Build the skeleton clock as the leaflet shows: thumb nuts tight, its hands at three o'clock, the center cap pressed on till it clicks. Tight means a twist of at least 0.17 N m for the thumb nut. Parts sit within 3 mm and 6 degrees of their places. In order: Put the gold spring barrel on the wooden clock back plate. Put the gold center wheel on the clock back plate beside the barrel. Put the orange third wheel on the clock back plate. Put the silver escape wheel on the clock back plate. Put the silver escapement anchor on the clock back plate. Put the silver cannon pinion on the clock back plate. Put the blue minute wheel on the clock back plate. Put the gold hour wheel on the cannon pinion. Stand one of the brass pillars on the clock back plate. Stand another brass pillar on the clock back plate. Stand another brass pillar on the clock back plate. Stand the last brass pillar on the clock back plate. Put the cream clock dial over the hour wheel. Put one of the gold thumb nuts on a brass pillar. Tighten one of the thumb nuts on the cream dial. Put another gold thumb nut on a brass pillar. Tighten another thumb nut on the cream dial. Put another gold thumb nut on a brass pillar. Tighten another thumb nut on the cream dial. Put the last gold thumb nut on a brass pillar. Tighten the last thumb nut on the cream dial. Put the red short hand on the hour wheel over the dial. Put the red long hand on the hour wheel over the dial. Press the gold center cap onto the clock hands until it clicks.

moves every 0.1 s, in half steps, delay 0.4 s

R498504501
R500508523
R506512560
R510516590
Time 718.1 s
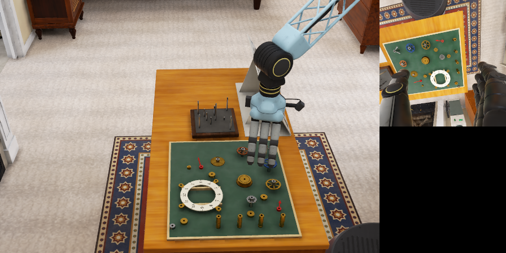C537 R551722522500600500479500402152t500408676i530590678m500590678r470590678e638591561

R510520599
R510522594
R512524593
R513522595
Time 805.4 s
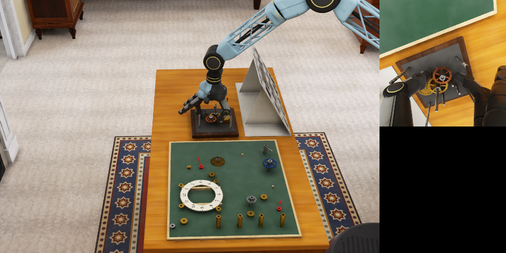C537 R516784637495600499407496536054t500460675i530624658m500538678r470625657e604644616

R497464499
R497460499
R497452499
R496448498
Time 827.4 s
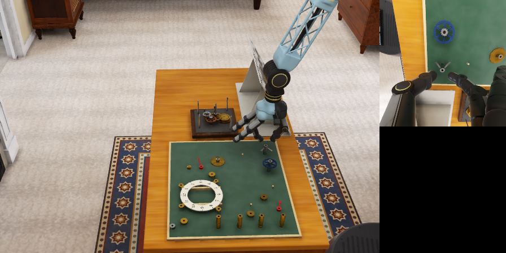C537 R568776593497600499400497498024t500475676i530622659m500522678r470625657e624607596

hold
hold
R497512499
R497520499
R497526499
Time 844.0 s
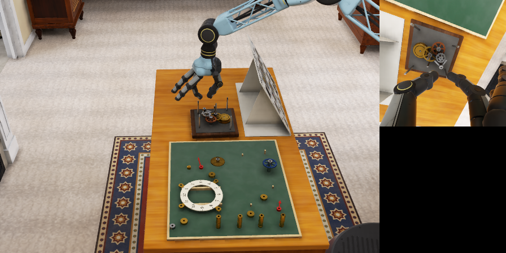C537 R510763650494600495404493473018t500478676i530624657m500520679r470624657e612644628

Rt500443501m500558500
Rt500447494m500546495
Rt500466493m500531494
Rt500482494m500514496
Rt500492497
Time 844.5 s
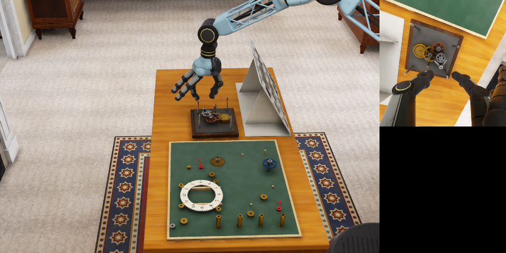C537 R510764650494600495404493473074t500452683i530624657m500550685r470624657e612644628

hold
R492506479501494497500t500502499m500497499
R484510442502482499500t500506500m500493500e500482484
R476512409502474499500t500509500m500491500e493478474
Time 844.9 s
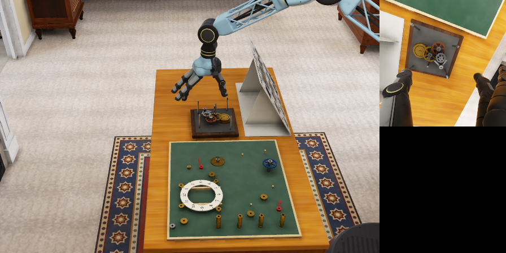C537 R510764650494600495404493473152t500409677i530624657m500590679r470624657e612644628

R472510400502470499500t500510499m500490499e490478468
R472506400502470499500t500509499m500490499
R474508399502470499500t500508499m500490499
R477508400502472499500t500507500m500490500
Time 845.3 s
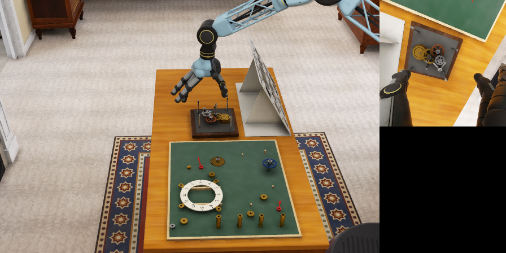C537 R508765640495600495407494463145t500414677i530624657m500583679r470624657e610644625

R479510398502472499500t500507500m500490500
R477512400502470499500t500507500m500489500
R476512402502470499500t500507499m500489500
R478510401500470500500t500508500m500489501
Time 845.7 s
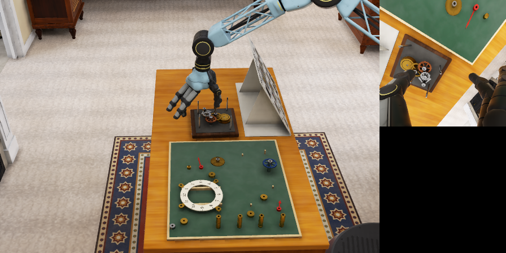C537 R504765623497600495415495447124t500424676i530624657m500571678r470624657e605643617

R480508400500472500500t500508500m500489501e488490465
R480506400502472499500t500509500m500488498e487492463
R477510400502470499500t500509500m500488493
R477512400502470499500t500509500m500489488
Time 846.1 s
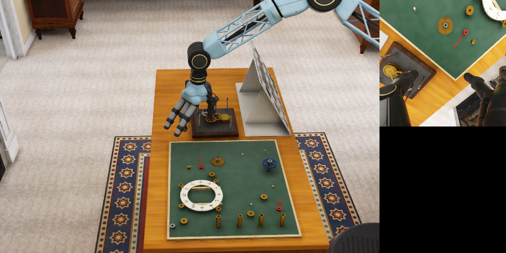C537 R500767603498600496428496431103t500432676i530624657m500558678r470624657e600644609

R477512400500472500500t500509500m500490485
R476508398501472502500t500509500m500491489
R475508401503470501500t500510495m500491494
R475510401502470499500t500511490m500490498
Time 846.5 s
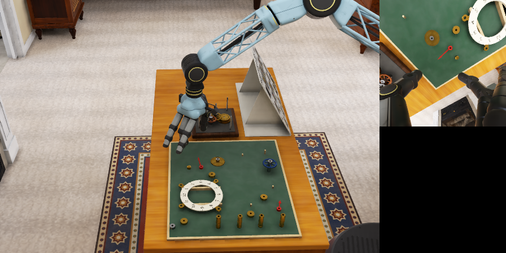C537 R497768583499600497444497417078t500441676i530624657m500542674r470624657e595647600

R472512400502472499500t500511485m500494499
R474510399502472499500t500510486m500496500
R476508398503470501500t500509491m500498500e482514448
R476508398501470502500t500508496
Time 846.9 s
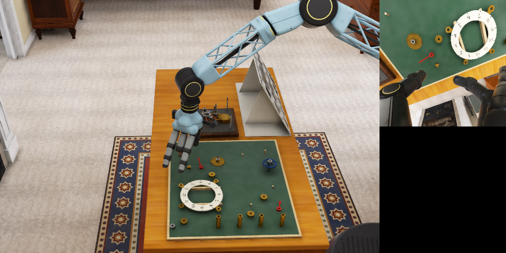C537 R493769562500600498462498408054t500453674i530624657m500530661r470624657e590650589

R474510402500470500500t500506499
R474516406500476500500t500505501
R477526416500482500500t500504501
R482532427501488502500
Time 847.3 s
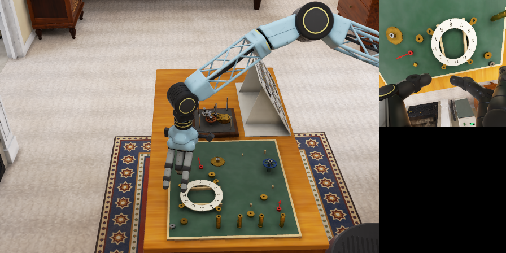C537 R488770539500600500484500401034t500467657i530624657m500525660r470624657e585657578

R481536434501490502500
R480536432500490500500
R481538430500488500500
R481538430500488500500
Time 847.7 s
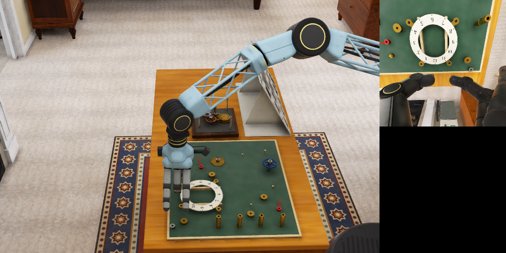C537 R484774522501600500498500400029t500472658i530624657m500524660r470624657e581665566

R481538430499490503500
R485532444498492501500
R489518469
R493506492
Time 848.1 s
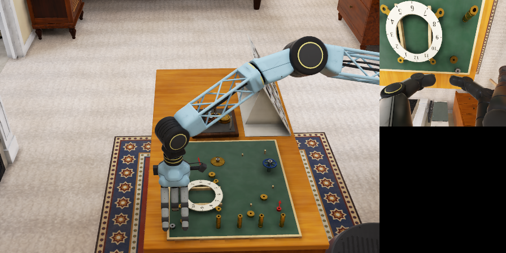C537 R481780508501600500506500400028t500473658i530624657m500524660r470624657e579676554

R497504502501500502500
hold
hold
hold
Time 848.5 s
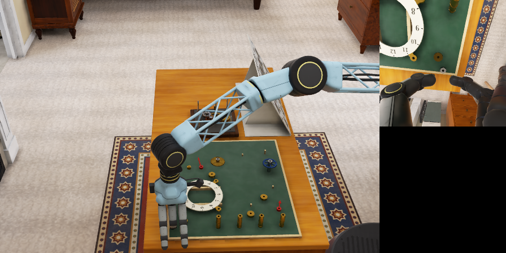C537 R480784500501600500509500400028t500473658i530624657m500524660r470624657e578682547

hold
R496504500
R495502499
hold
hold
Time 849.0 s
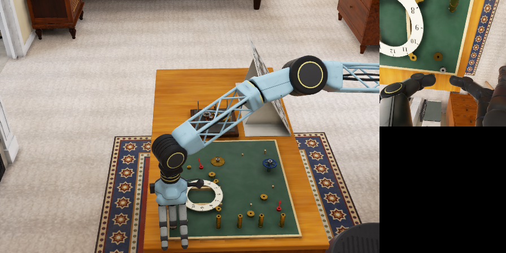C537 R480784501500600500509500400028t500473658i530624657m500524660r470624657e578682547

hold
R496522500
R495540499
R495554499
R492548498
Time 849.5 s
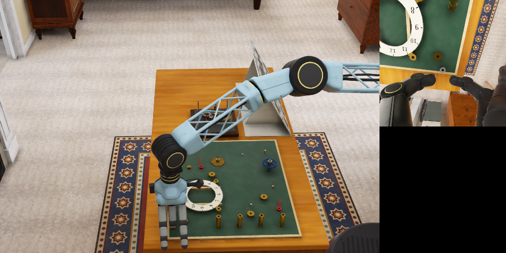C537 R480784500500600500509500400028t500473658i530624657m500524660r470624657e578682547

R496538500
R495526499
R496518500
R497516499
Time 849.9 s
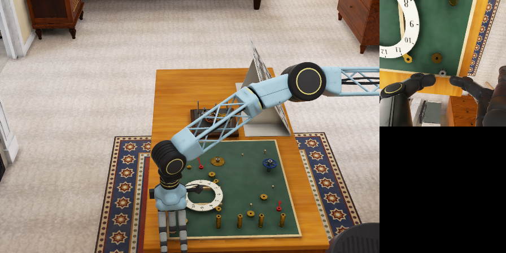C537 R479792500501600500509500400028t500473658i530624657m500524660r470624657e578688545

hold
hold
hold
hold
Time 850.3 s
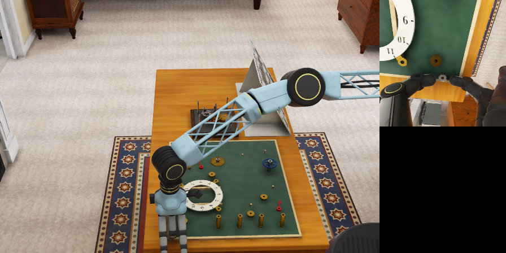C537 R479796500501600500509500400028t500473658i530624657m500524660r470624657e577691545

hold
R493506500
R493508500
hold
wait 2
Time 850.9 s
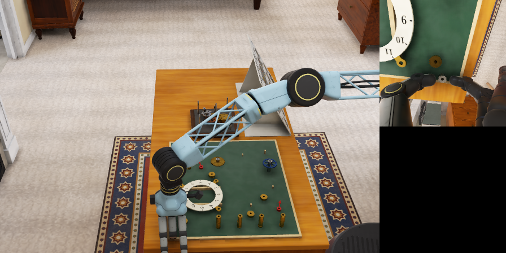C537 R479796500500600500509500400028t500473658i530624657m500524660r470624657e577691545

R496506500497500499500
R496506500495500499500
R497506502
hold
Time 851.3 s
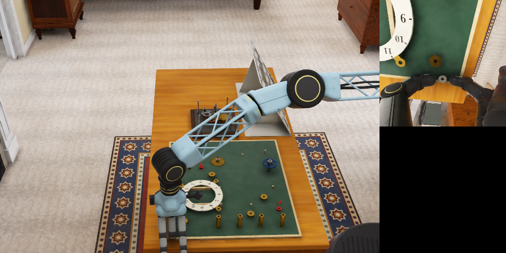C537 R479797500500600500509500400028t500473658i530624657m500524660r470624657e577692544

R497506499
hold
hold
Rt500502500m500496500
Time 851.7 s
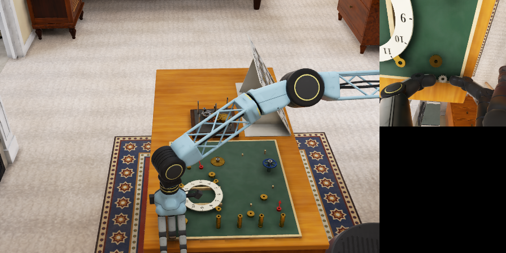C537 R479797500501600498509498400027t500474658i530624657m500524660r470624657e577692546

Rt500503500m500495500
Rm500495500
Rt500504500m500495500
Rm500495500
Rt500503501m500495500
Rt500504501m500495500
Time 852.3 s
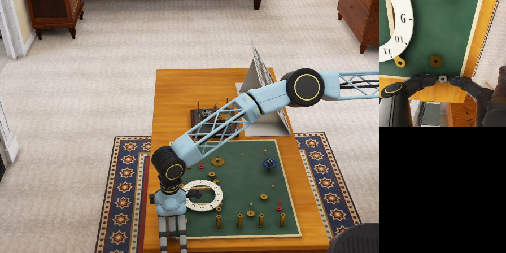C537 R479797500501600498509498400022t500475657i530624657m500521660r470624657e577691546

Rt500499500m500499500
Rt500500499i500498502m500497498r500498502
Rt500501499i500493506m500495497r500495505
Rt500502499i500493506r500493506
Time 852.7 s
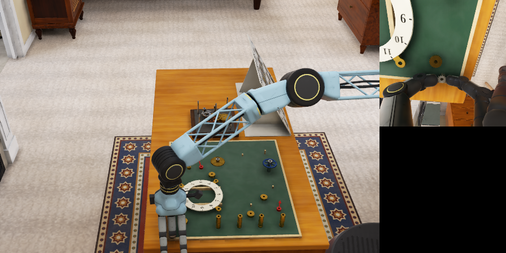C537 R479796500501600498509498400014t500478658i530624657m500516660r470624657e577691546

R496506500t500503499i500492506m500495498r500492506
Ri500492506r500492506
Ri500492506r500492506
Ri500492505r500492505
